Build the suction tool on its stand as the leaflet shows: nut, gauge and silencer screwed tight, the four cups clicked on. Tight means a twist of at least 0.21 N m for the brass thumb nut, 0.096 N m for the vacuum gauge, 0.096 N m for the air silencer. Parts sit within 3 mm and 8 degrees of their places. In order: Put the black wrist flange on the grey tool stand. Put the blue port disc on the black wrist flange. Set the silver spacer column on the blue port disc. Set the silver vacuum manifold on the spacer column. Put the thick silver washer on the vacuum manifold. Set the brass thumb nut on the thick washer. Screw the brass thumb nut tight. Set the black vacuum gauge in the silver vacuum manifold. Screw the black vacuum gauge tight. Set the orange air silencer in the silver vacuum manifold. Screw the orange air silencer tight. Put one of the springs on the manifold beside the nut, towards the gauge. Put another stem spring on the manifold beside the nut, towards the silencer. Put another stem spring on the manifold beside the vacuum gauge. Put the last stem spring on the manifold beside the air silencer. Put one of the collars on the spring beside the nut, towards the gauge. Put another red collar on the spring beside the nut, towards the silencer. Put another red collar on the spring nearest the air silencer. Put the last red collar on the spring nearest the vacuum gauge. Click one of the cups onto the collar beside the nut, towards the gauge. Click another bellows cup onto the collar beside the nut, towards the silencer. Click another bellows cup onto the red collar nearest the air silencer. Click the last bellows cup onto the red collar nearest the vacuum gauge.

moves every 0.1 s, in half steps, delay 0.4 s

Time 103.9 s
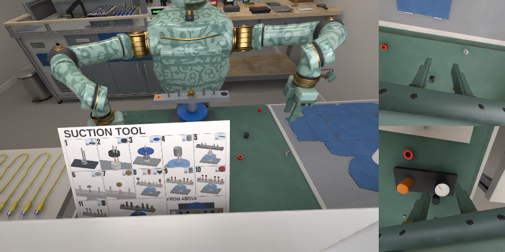C544 R429635364499600500407500463047e381573418 L587615376500600500494500400039e628564435

hold
R500498500501500498460
R500498500500500500460
R499500502500500500461
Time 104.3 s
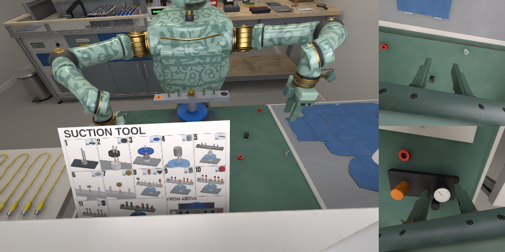C544 R429637364499600500407500463047e381574417 L587615376500600500494500400039e628564435

R501500503
hold
hold
R500486500
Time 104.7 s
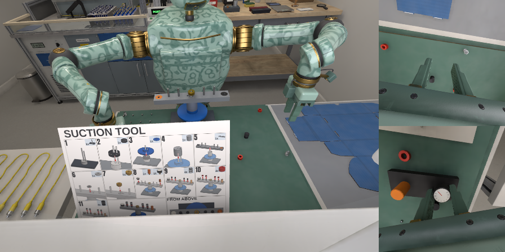C544 R429637364500600500407500463030e381574417 L587615376500600500494500400039e628564435

R502470501
R508446502500492500500
R517430507500478500500
R534418513500458500500
R550414520502442501500
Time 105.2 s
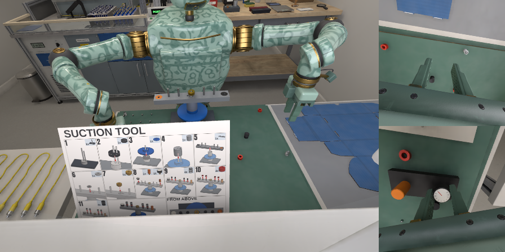C544 R429636364500600500407500463030e381573418 L587615376500600500494500400039e628564435

R565418527503430499500
R576426530501422498500
R582434532501414498500
R586440533503408499500
